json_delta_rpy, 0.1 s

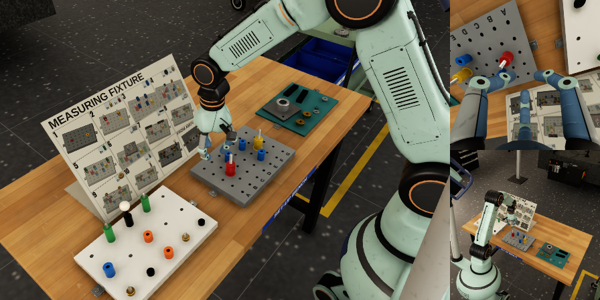R 464 84 964, 1 0 -100, 76 65 0, 36, tips 0 -26 147, 23 13 147, -23 13 146. Base. Camera 4 610 1619, 45 -57 -69, -78 -63 1

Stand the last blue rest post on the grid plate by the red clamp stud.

{"arm": {"position": {"x": -1.2, "y": 24.2, "z": -0.2}, "rotation": {"roll": 0.0, "pitch": 0.1, "yaw": 0.8}}}
